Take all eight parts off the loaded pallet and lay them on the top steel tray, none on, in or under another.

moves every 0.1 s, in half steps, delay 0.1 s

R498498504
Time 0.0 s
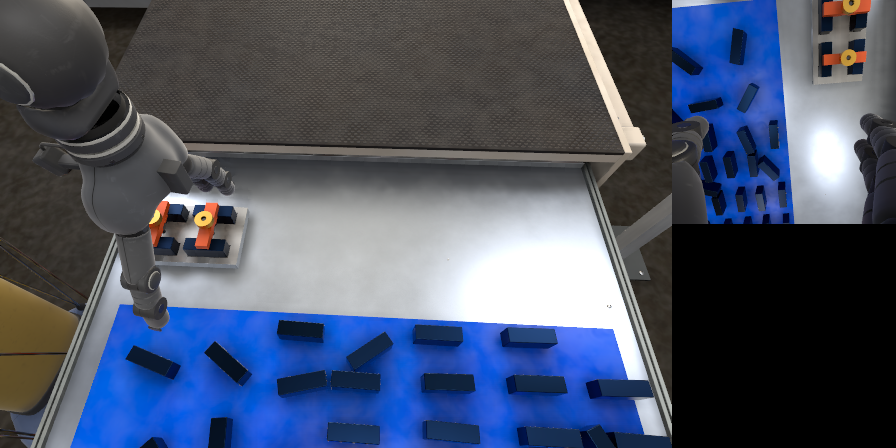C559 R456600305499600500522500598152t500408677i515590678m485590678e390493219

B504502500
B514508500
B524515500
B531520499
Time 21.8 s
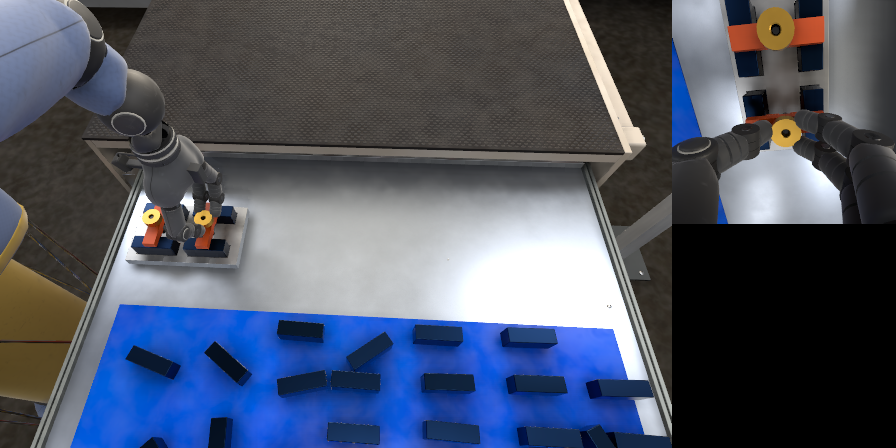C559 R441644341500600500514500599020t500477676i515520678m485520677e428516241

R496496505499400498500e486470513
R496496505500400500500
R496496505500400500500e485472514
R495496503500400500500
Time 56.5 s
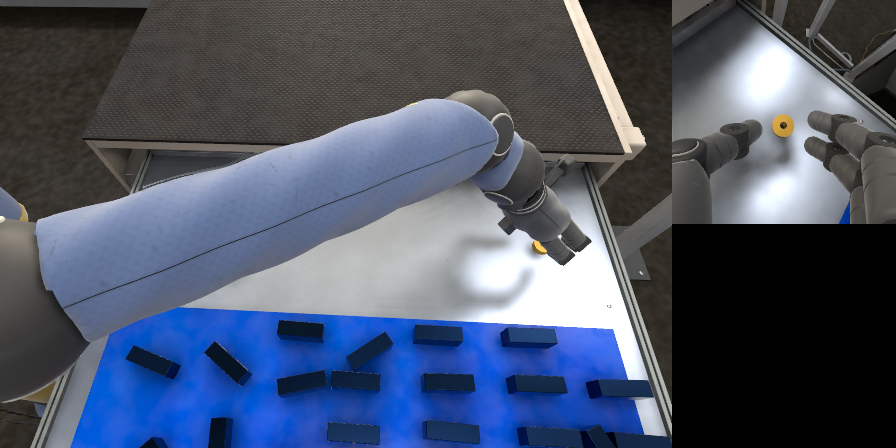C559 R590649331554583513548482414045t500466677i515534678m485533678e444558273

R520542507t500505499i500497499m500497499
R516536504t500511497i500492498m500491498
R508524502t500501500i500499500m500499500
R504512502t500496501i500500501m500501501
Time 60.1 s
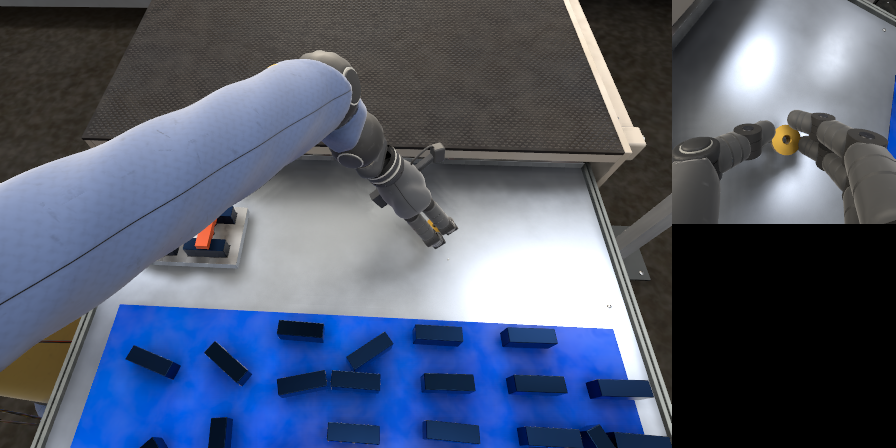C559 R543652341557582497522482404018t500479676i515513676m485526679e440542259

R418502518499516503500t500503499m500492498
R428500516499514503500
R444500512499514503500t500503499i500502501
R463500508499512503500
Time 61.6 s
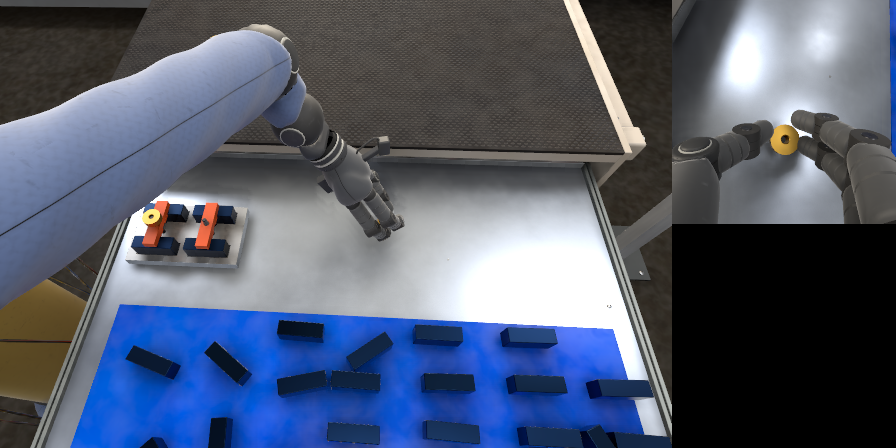C559 R524653345554583489508482402021t500478677i515516677m485525679e439539263

R497512502
R497526502
R498528501
R500518500t500503499m500495498
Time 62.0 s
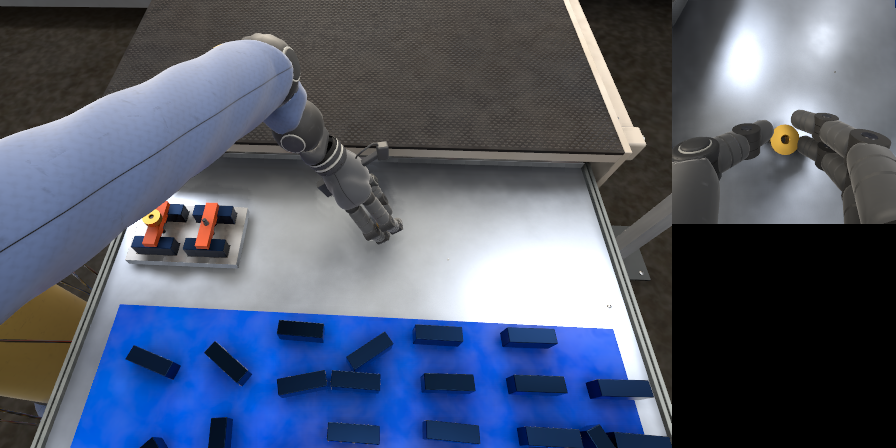C559 R524656345554583489508482402021t500477677i515516677m485525679e440541263

R498508501t500501500m500498500
Rt500499500i500501500m500501500
Rt500497500i500503500m500502500
Rt500496500i500504500m500503500
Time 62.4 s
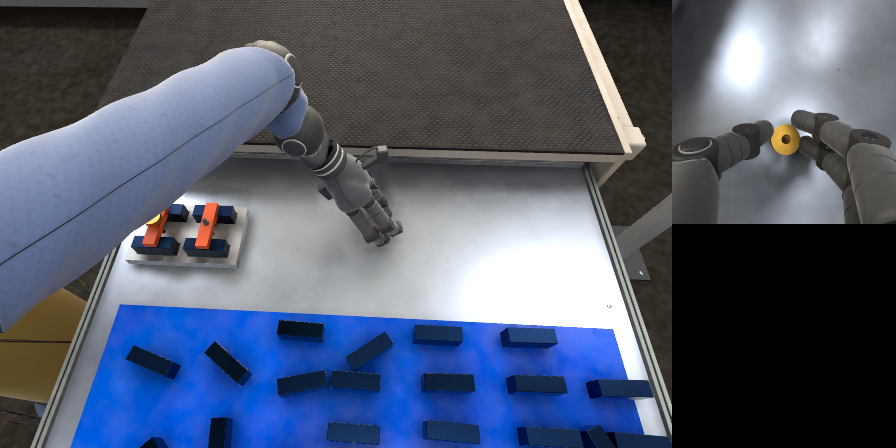C559 R524659345555583489508482402022t500478677i515517677m485526679e441542263

Rt500494500i500505500m500504500
Rt500491501i500508501m500504500
Rt500491501i500507501m500501499
Rt500491501i500505501m500498499
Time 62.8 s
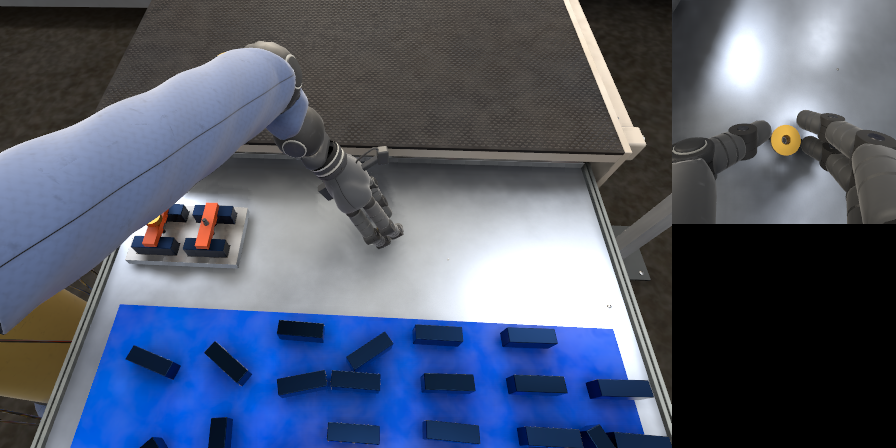C559 R524659345555583489508482402028t500475676i515522677m485530679e441542263

Rt500492501i500503500
Rt500493502i500502500
hold
Rt500494502
hold
Rt500494502
R498498501500502500500t500490502i500504500m500503500
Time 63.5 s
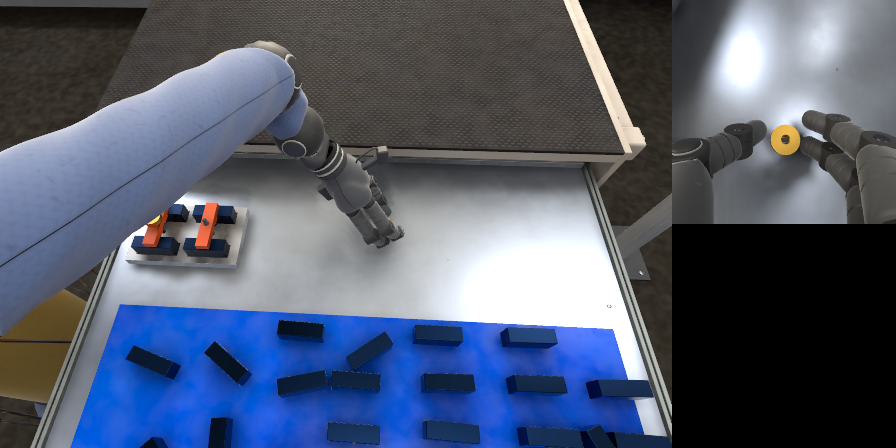C559 R524658345555583489508482402035t500471676i515528678m485528678e440542263

R498476501503510498500
R496448500512520497500t500491501
R488424503528542500500t500501499
R478414501541562504500t500505499e491474477
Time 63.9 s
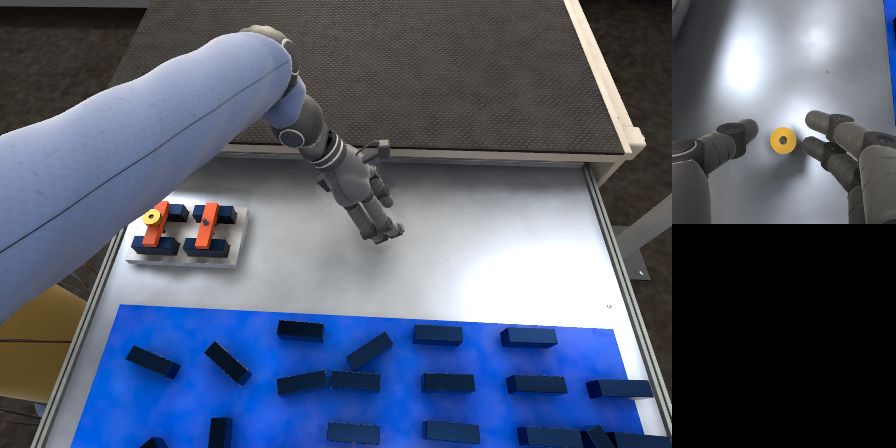C559 R524651345554583489496489401048t500461678i515532678m485531678e440540262

R459426501543570507500t500506499e488466484
R442440499542572508500e491478477
R427462501542574508500e499500470
R417480500540576509500
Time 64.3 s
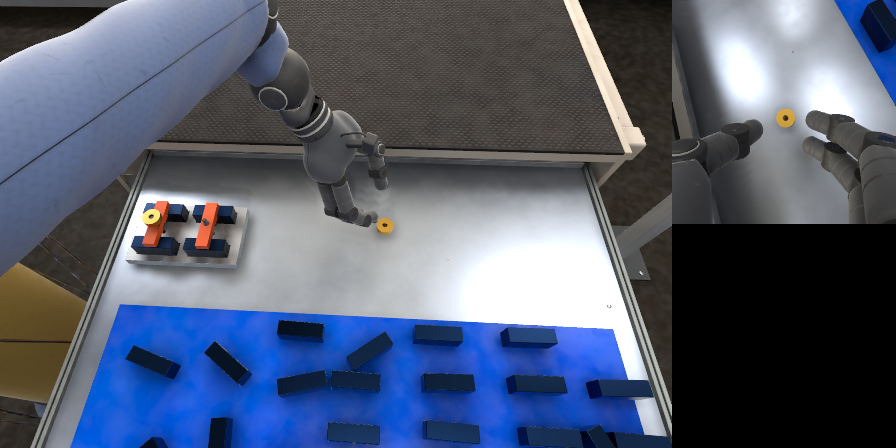C559 R514636345546589491446519418043t500467677i515532678m485531678e438533257

R414494499536574509500
R415498501533572509500e497494483
R417500500529572511500e486464492
R417498500528572512500e486466492
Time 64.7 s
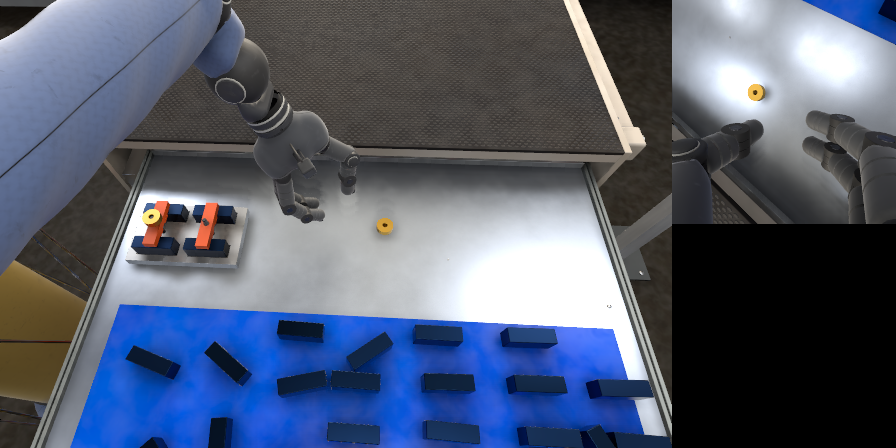C559 R498635345537592493414532459042t500467677i515532678m485531678e437534250

R416500503528572512500e487470489
R418500502525574511500e490478487
R417500500523574512500e492486486
R417500500521574513500e490482487
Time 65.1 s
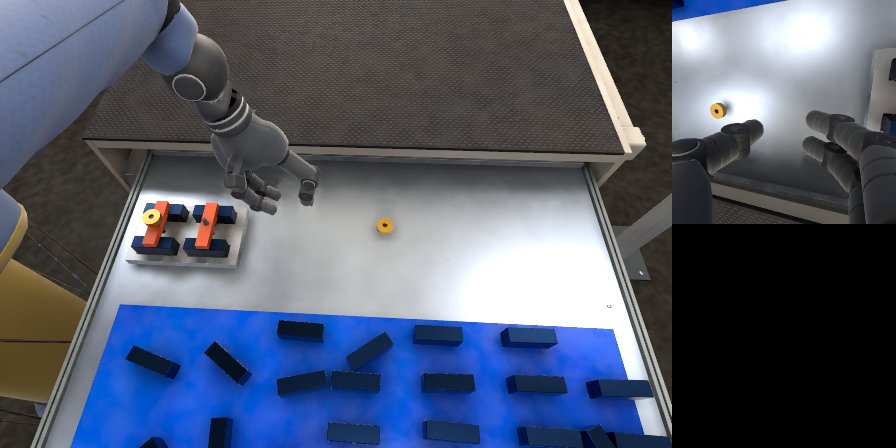C559 R478635344527596495407527524042t500467677i515532678m485531678e434526247

R417498500520574514500e497496483
R417498500517576513500e502510480
R417502500515576514500e495494487
R418502502515576514500e495494484
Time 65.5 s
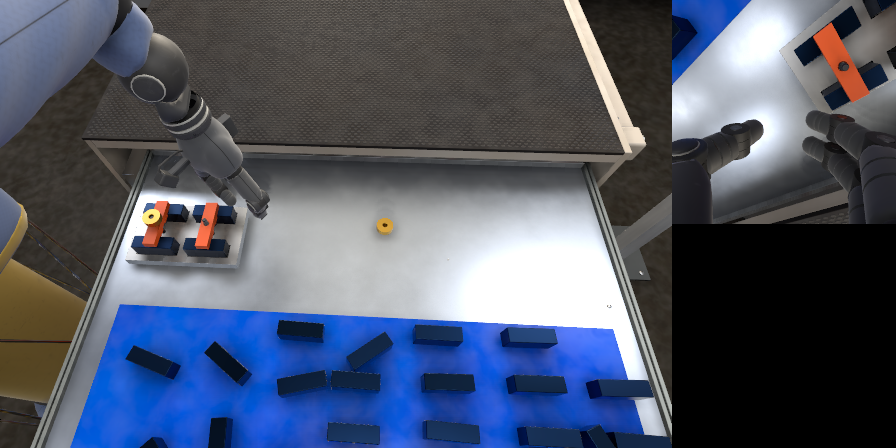C559 R460636344517599496434514574042t500467677i515532678m485531678e433524244

R415500501513576514500e504514479
R417502500511576515500e502510483
R417502500507576517500e495494487
R418498502506576515500e500504484
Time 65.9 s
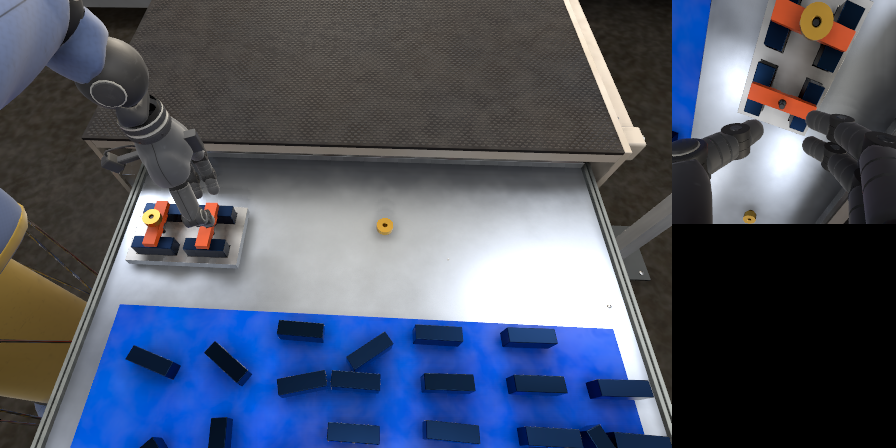C559 R442636343507600499484502599042t500467677i515532678m485531678e432523240

R419500501504576511500e507522484
R424502500502574508500e509524492
R429502502500572504500e497490502
R439500503501572502500e488472507
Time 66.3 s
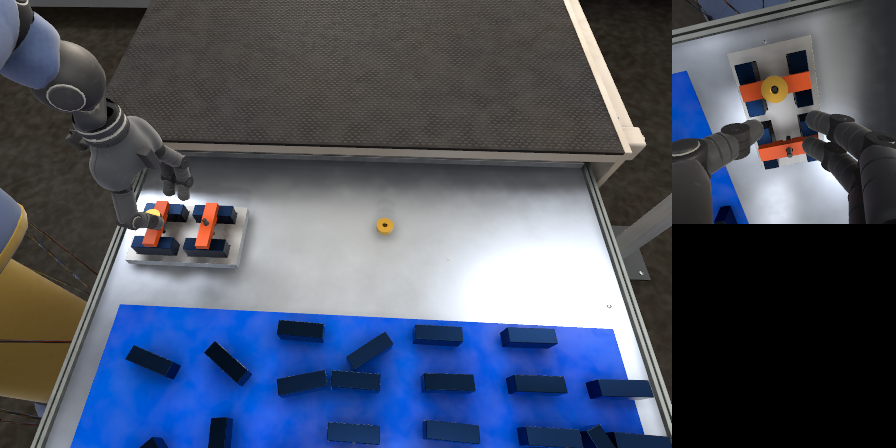C559 R427636343501600500534500594042t500467677i515532678m485531678e432525238

R448498502501572502500e494488501
R468498500500550504500e501506495
R488498500499520503500
R498500501
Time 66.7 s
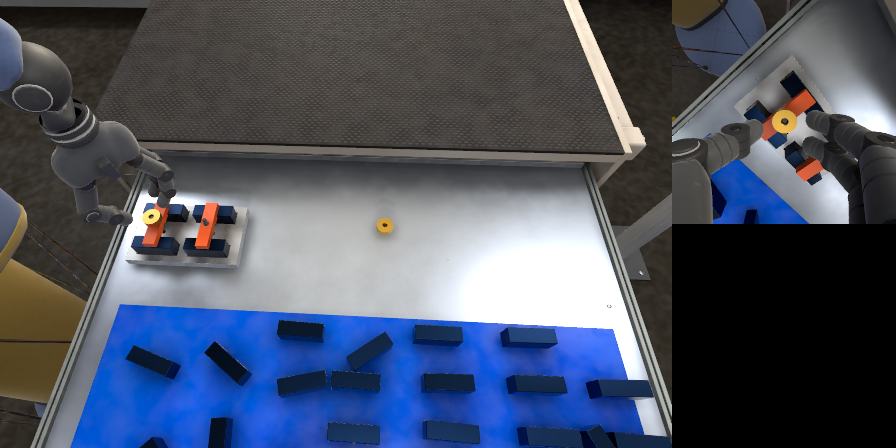C559 R417636343501600500574500568042t500467677i515532678m485531678e431521240

hold
hold
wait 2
R498500504
hold
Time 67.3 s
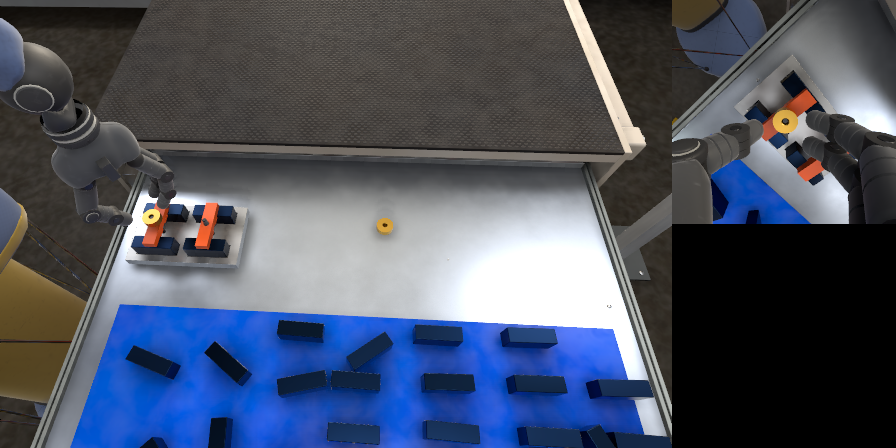C559 R417636343500600500575500567042t500467677i515532678m485531678e431521240

hold
hold
R499518503500510500500t500501500m500499500e498496501
R501536502500520500500t500506499i500496499m500495499e497490506
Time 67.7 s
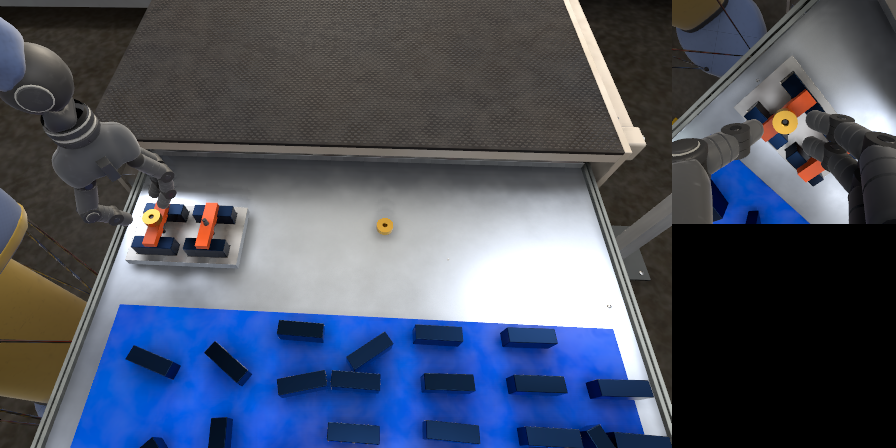C559 R417637343500600500575500566042t500467677i515532678m485531678e431521240

R499536503500516500500t500503500i500497500m500497500e501498506
R498526504502508499500t500507500i500492500m500493500e505510501
R498514501t500509501i500489501m500491501
Rt500508498i500495499m500494499
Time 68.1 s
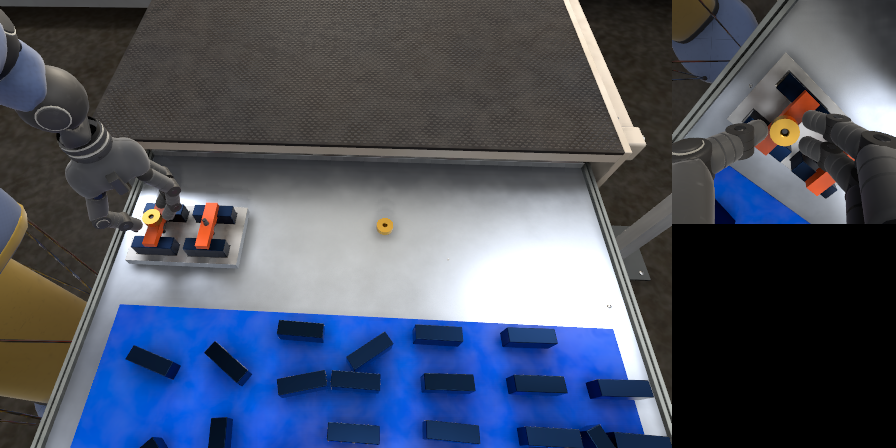C559 R417644343500600500581500558034t500471676i515528678m485527678e431521243

Rt500500499i500498500m500498500
Rt500504499i500497499m500497499
Rt500513496i500490497m500490497
Rt500524491i500483494m500482494
Rt500530486i500478491m500478491
R498498504500494500500t500528487i500480492m500480492
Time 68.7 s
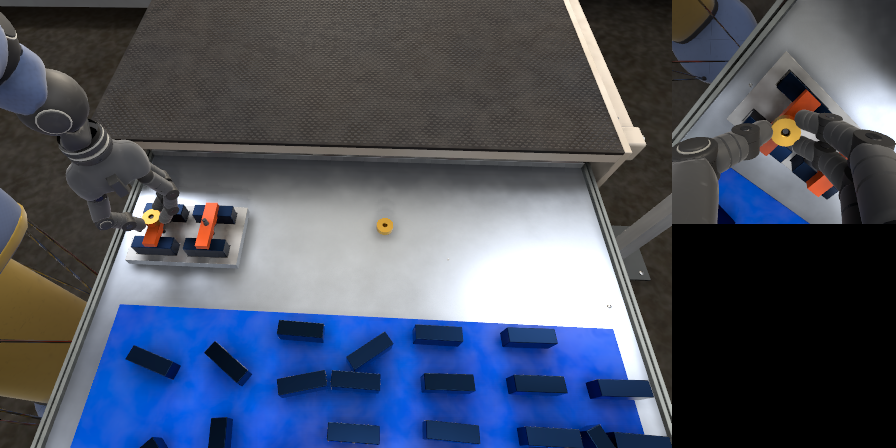C559 R417644343500600500581500558020t500478676i515520677m485520678e431521242

R499496505500462500500t500525489i500482493m500482493
R500496504500426500500t500523490i500483494m500483494
R499496505499408498500t500522491i500484494m500484494e491480505
R499496505499404498500m500485494
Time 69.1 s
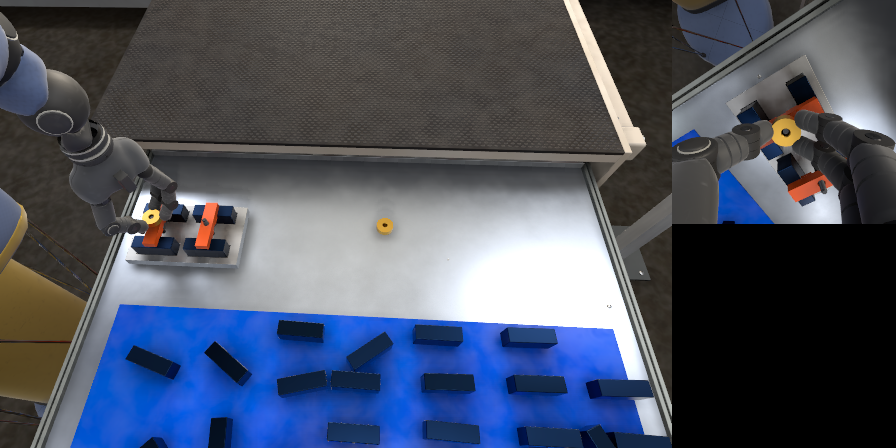C559 R417644343500600500555500583020t500478676i515520677m485520678e431520242

R499496505499404498500t500521491i500485494e490480503
R498496504500406500500
R496496505500406500500t500521492i500486495m500486495e489480504
R496496505500404500500
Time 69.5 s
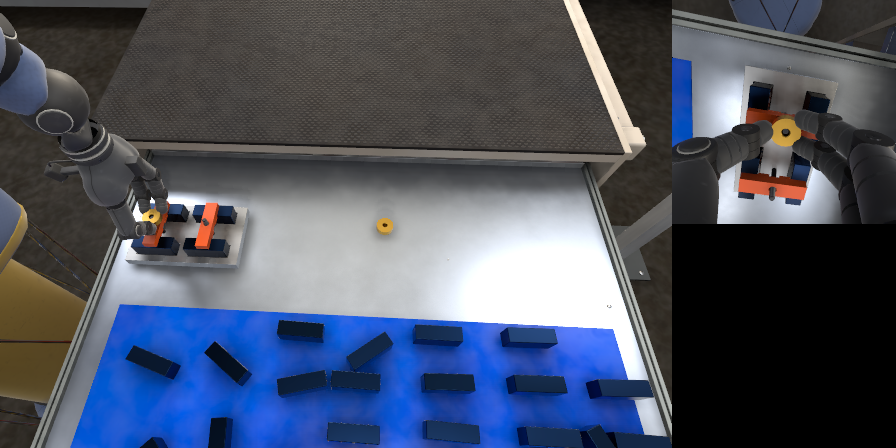C559 R417644343500600500487500599020t500478676i515520677m485520678e428516244

R496496505499404498500
R496496505499404498500t500520492e490480506
R495498503500406500500
R495498503500404500500e489482504
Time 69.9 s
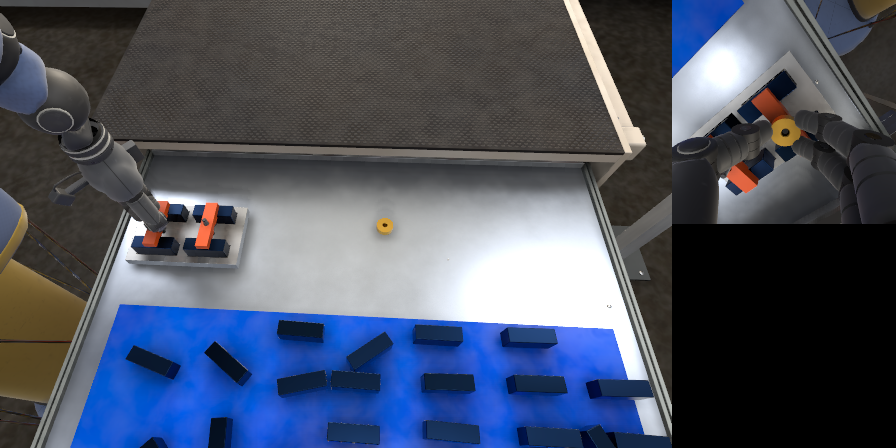C559 R417644343500600500425500566020t500477676i515520677m485519678e426511245

R495496503500406500500t500520492i500488495m500488495
R495496503500406500500i500488496
R495496503500404500500m500488496e488480507
R494496501499404498500
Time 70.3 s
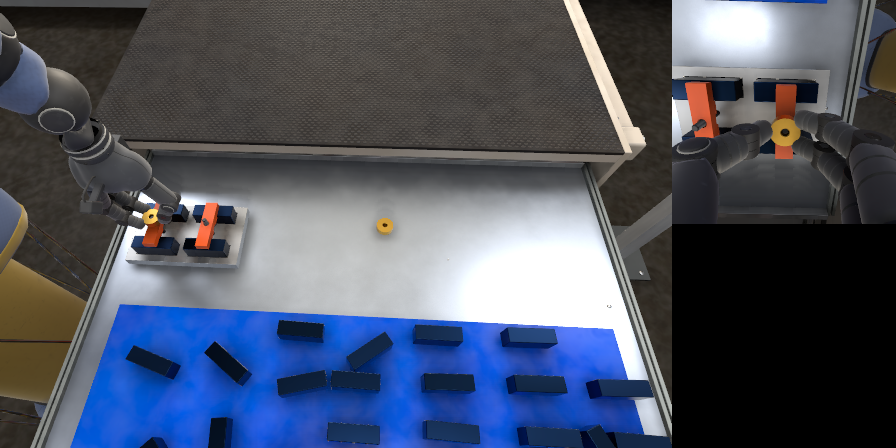C559 R417644343500600501400500502020t500477676i515520677m485519677e424507246

R494496501499404498500
R496498500500404500500e487482505
R496498500500404500500t500519493
R496496500499400498500
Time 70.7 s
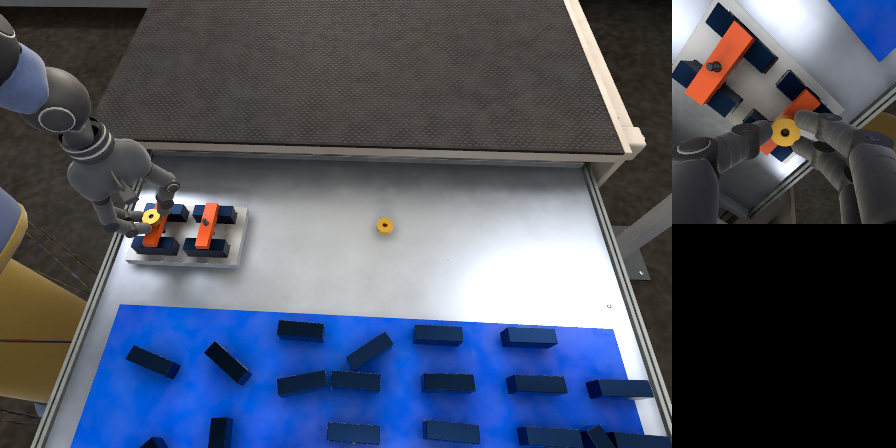C559 R417644343500600500418500443020t500477676i515520677m485519678e421502249

R496496500499400498500e484480509
R497498499500400500500
R497496499500400500500t500518493i500489496m500489496e484480509
R497496499499400498500
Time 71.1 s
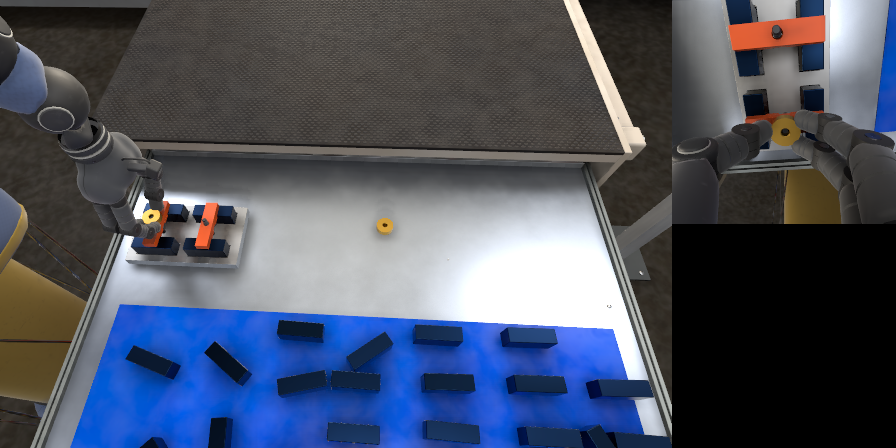C559 R417644344500600500487500401020t500477677i515520677m485519678e418497251

R497498499499402498500t500517493m500490496
R497496499500402500500e483482510
R498496501500400500500t500518493
R500496500499400498500
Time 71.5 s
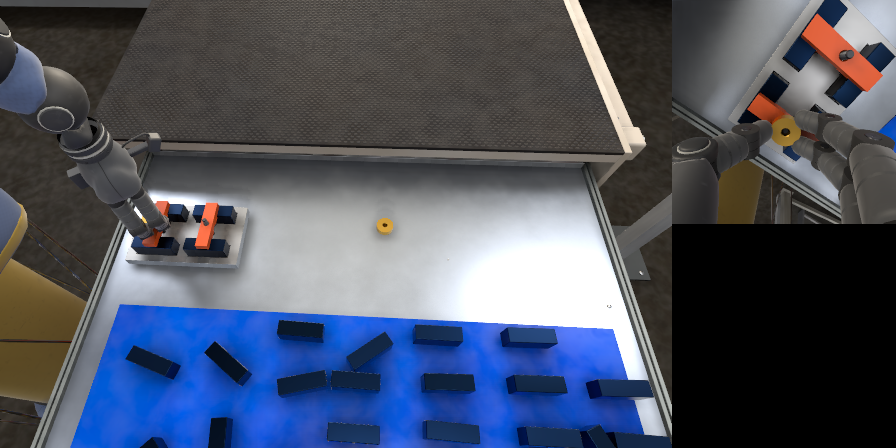C559 R417644343500600500550500413020t500477676i515520677m485520678e414492254

R500496500499400498500t500519493i500488496m500488496e482480513
R500496500500402500500t500516494i500489496m500490496
R501496502500402500500t500507498i500496499m500496499e482480513
R501496502499402498500t500499500i500501500m500501500
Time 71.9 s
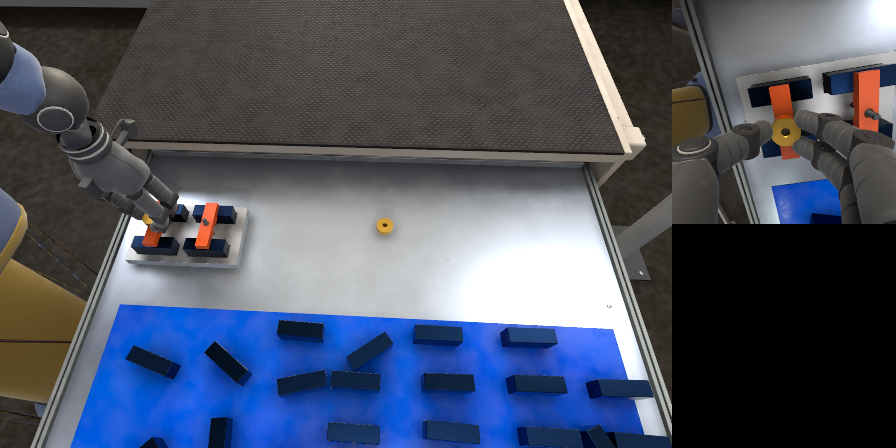C559 R417644343500600500598500479020t500477677i515520677m485520678e410488257

R499496503499432498500t500498500i500502500m500502500
R499498503500472500500t500498500i500503500m500503500
Rt500497500i500504500m500504500
Rt500494499i500507500m500507500
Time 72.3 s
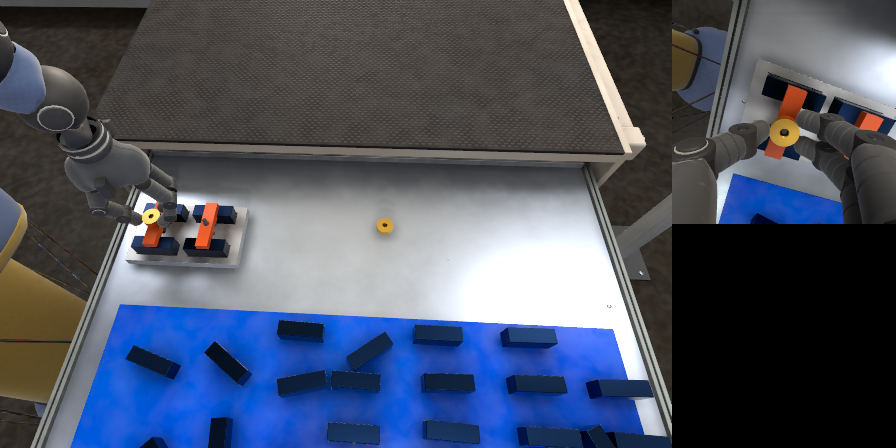C559 R417644343500600500598500519026t500474677i515522678m485522678e407485260

hold
R497498502t500497500
Rm500502500
R497498502500528500500t500501500
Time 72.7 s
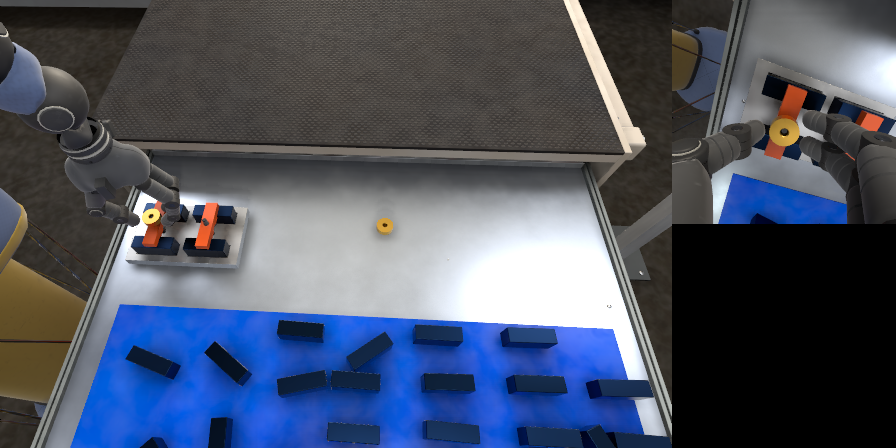C559 R417644343500600500598500519038t500468676i515529678m485529678e407485259

R498498501500568500500t500501500e514514492
R499500503500590500500
R499500503500596500500
R498498504501594502500e517522485
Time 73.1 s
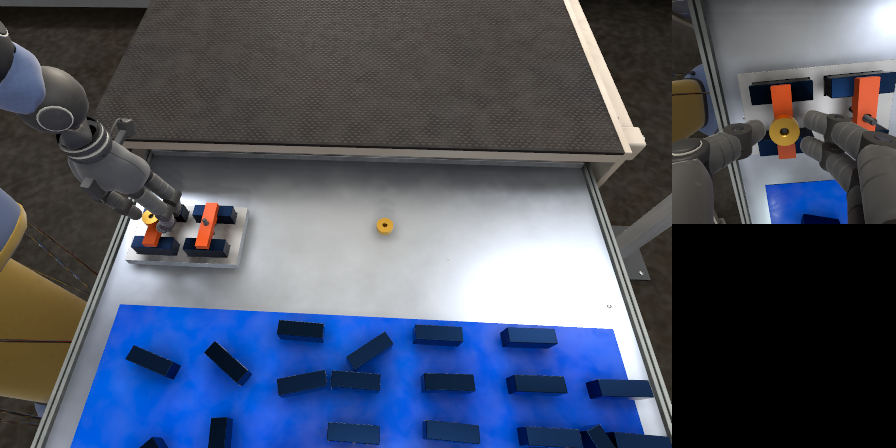C559 R417644343500600500595500469037t500469677i515529678m485529678e410487258

R498498501500594500500
R497498502500596500500
R497498502500594500500e517524485
R499500503500594500500
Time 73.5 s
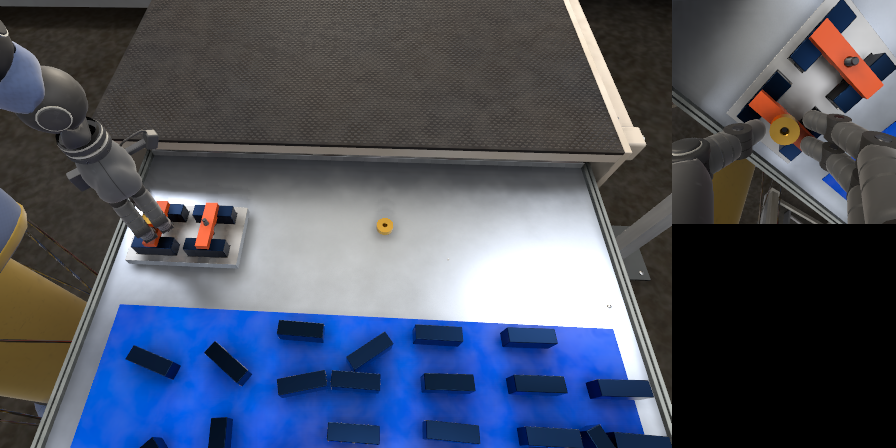C559 R417644343500600500550500414037t500469677i515529678m485529678e414492254

R499500503500596500500e516522488
R499498503500596500500
R498498504501594502500e516522488
R498500501501594502500
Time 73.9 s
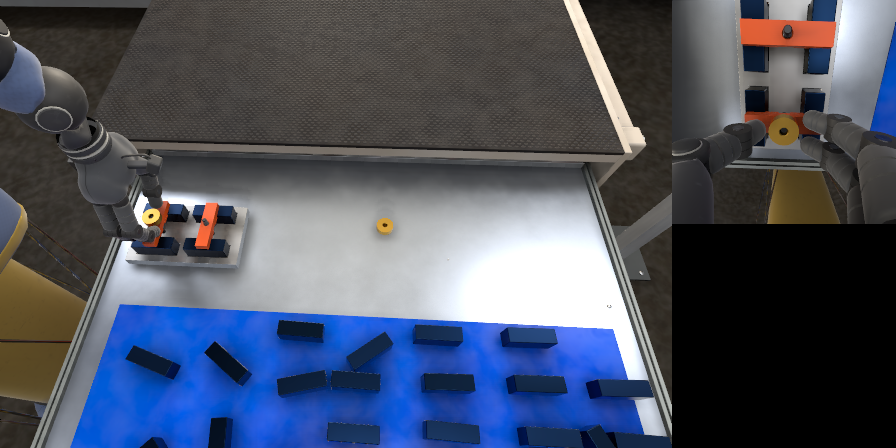C559 R417644343500600500481500402037t500469677i515529678m485529678e417496252

R498498501498594501500
R498498504498594501500e515522494
R498498504500596500500
R498500504500594500500e513522490
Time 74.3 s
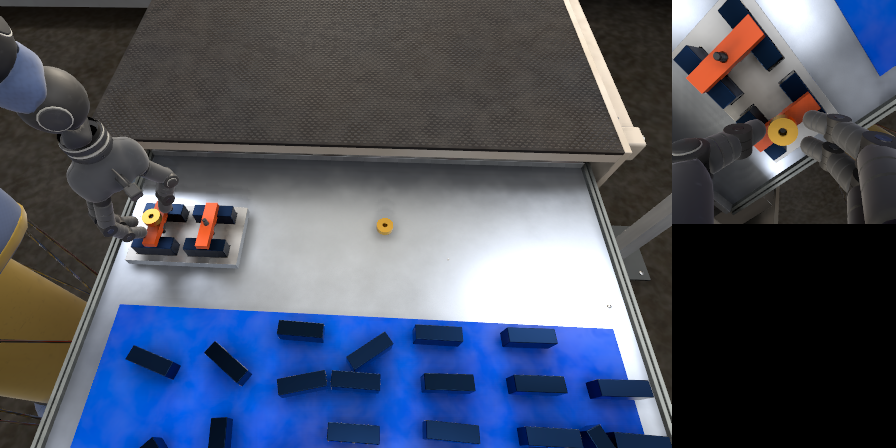C559 R417644343500600500421500439037t500469677i515529678m485529678e420501249

R498500501500596500500
R498498501500594500500
R499498503500594500500e514520492
R499500503498594501500
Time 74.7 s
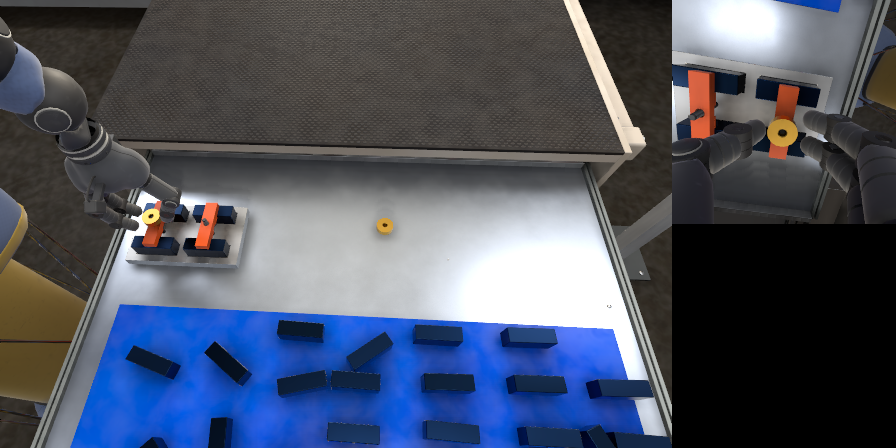C559 R417644343500600500400500498037t500469677i515529678m485529678e423506246

R498498504498596501500e512520493
R498500504500596500500
R499498503500594500500e513522490
R498498501500594500500
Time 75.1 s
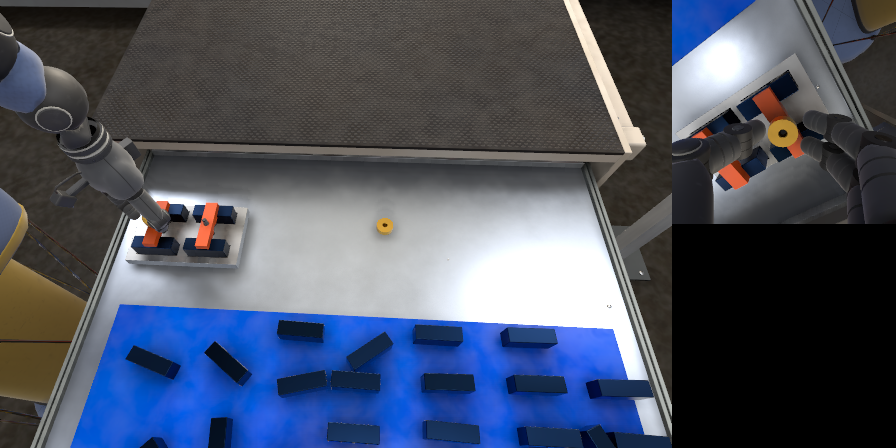C559 R417644343500600500424500565037t500469677i515529678m485529678e426510246

R498498501500594500500t500508500i500493500m500492500e511520491
R498500504501596502500t500502500i500499500m500499500
R499498503500596500500t500502500i500499500m500498500e511522491
R498500501500596500500i500496500m500495500
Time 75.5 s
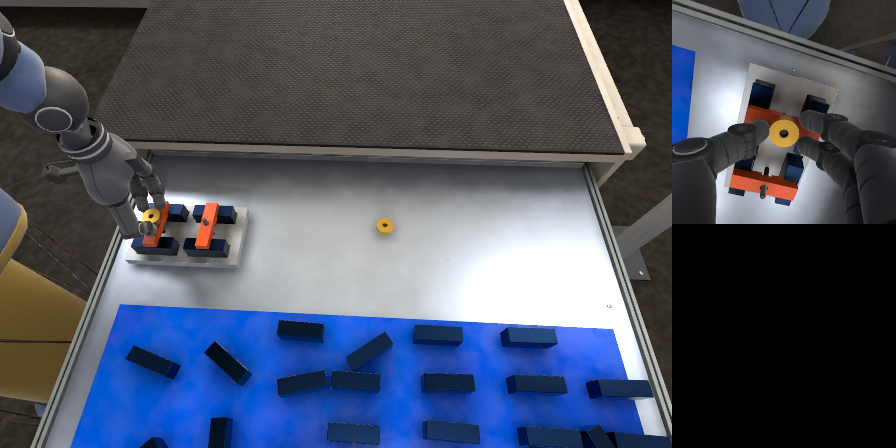C559 R417644343500600500494500600031t500473677i515526678m485526678e428515244

R497500502500580500500i500496500m500495500e509516495
R498498504500542500500i500496500m500495500
R498498504500498500500i500496500m500496500
R499498503500448500500t500505499m500496499
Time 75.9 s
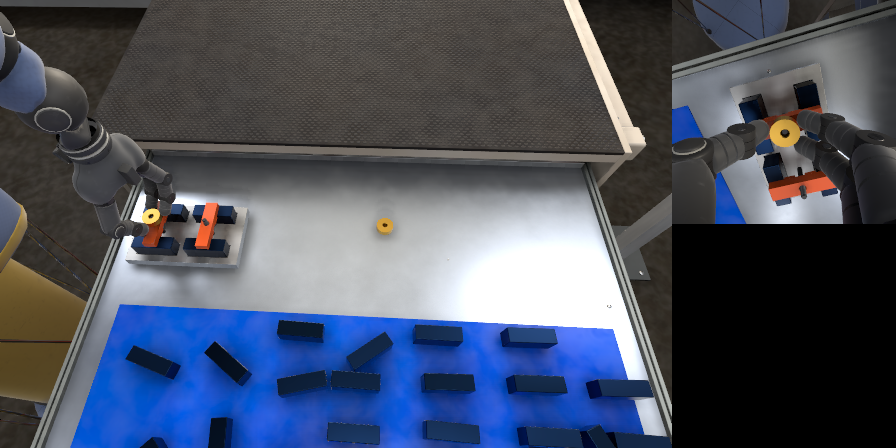C559 R417644343500600500539500592027t500473677i515522678m485522678e430518243

R499498503500416500500t500513496i500493498m500492497e491484501
R497498502499406498500t500519493i500488495m500487495
R497498502499404498500m500487495
R498496504500404500500t500519493i500488496m500485495e489482504
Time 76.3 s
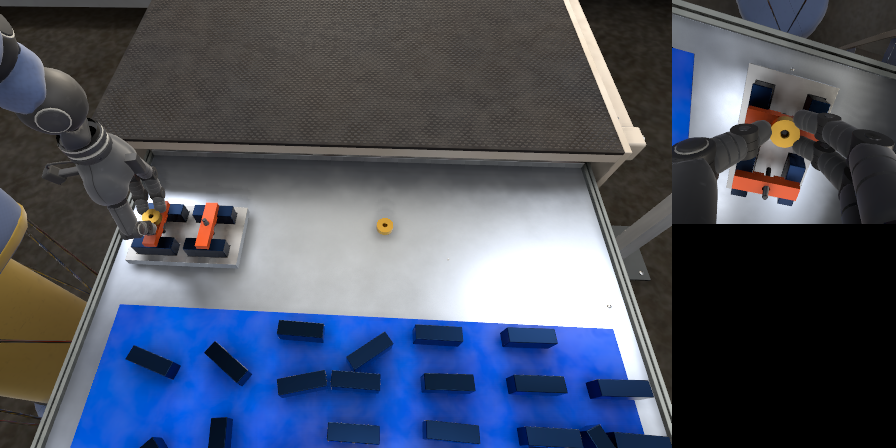C559 R417644343500600500478500598020t500476676i515518677m485520678e428515244

R498496504500406500500
R498496504499406498500
R498496504499406498500i500490497e488480507
R498496504500406500500
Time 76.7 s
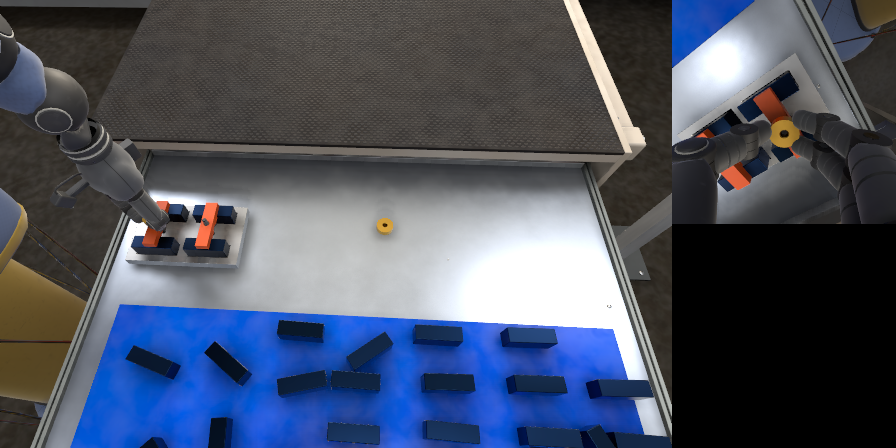C559 R417644343500600500419500559020t500476676i515518677m485519678e426511245

R498496504500404500500e489482504
R498498504500404500500
R496496505499406498500e487480510
R495496503499406498500
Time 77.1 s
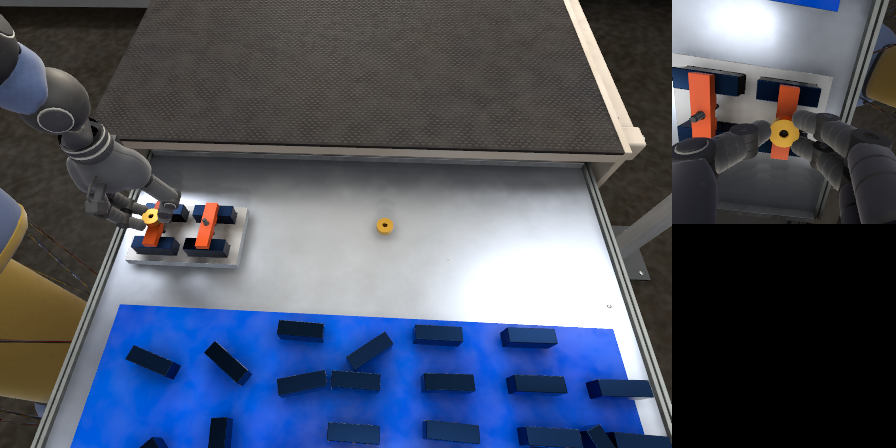C559 R417644343500600500400500491020t500476676i515518677m485519678e423506247

R495498503500404500500e486480508
R495496503500404500500
R495496503500404500500
R495498503500406500500e489482509
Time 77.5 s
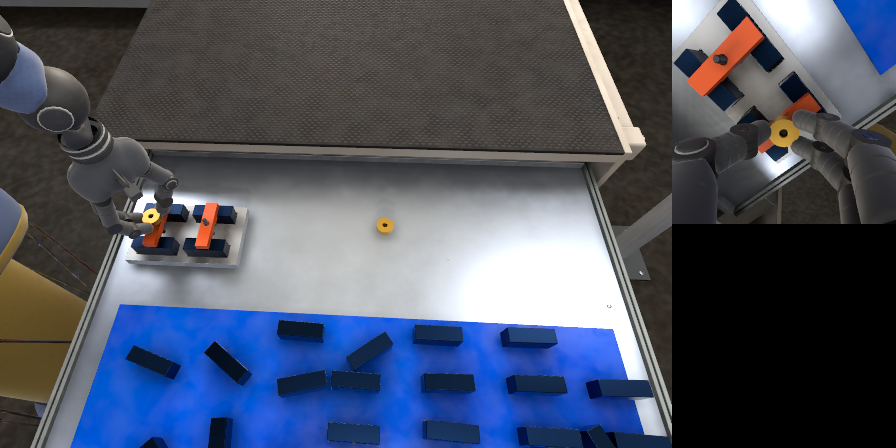C559 R417644343500600500425500434020t500475676i515518677m485518678e420501249

R495496503499404498500
R495496503499404498500
R495498503500404500500e485482506
R496496500500406500500
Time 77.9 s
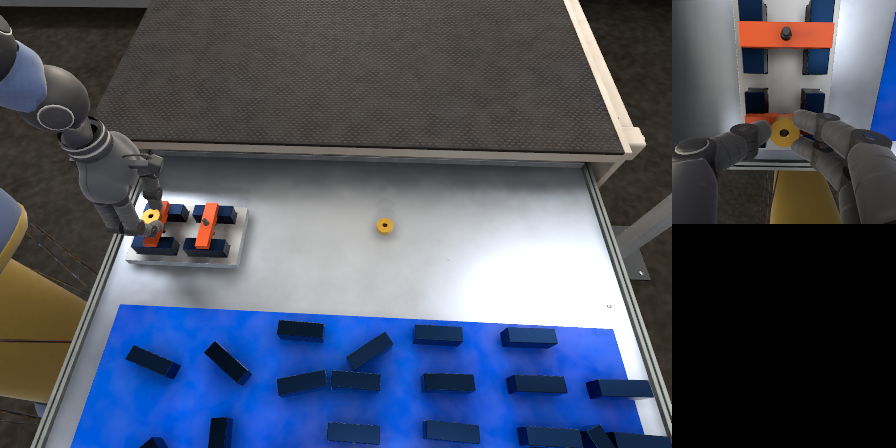C559 R417644343500600500488500401020t500476676i515518677m485519678e417496252

R496496500500404500500
R496498500500406500500e486482508
R496496500500404500500
R496496500500404500500t500518493i500490496m500487495
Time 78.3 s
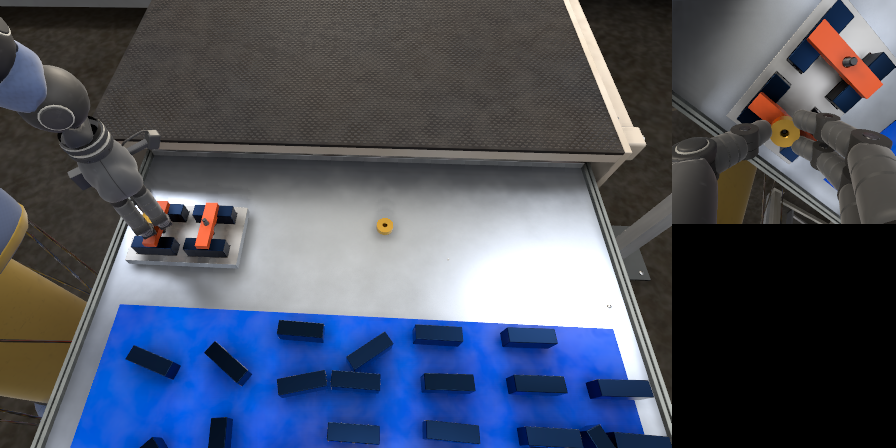C559 R417644343500600500556500417020t500476676i515518677m485519678e413492255

R496498500500404500500e485482511
R497496499500406500500t500513495i500492497m500490496
R497496499500406500500t500504499i500497499m500496499
R497498499500408500500t500499500i500501500m500501500e482482513
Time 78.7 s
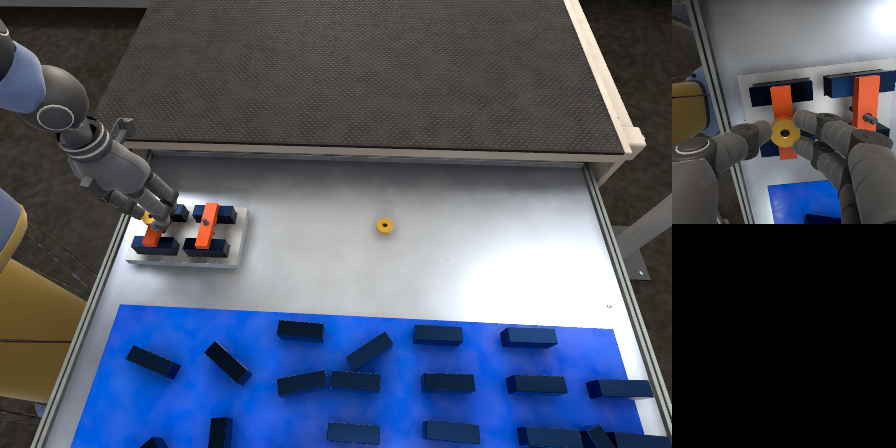C559 R417644343500600500599500484020t500476676i515519677m485520678e410487258

R498496501500440500500t500498500i500502500m500502500
Rt500497500i500503500m500503500
Rt500496500i500504500m500503500
Rt500494500i500509500m500508500
